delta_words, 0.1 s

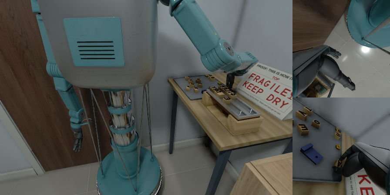R 485 440 818, 0 100 0, 22 0 98, 13, tips 15 26 124, 16 64 125, 6 44 71. L -435 726 611, -4 57 -82, 25 -79 -56, 96, tips 15 12 123, 21 -106 124, 4 -106 125. Base. Camera 1268, -1 52 85, 100 3 0

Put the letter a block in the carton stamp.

R right 0 close 13t501513497i501489497m500500496 Lt500500500
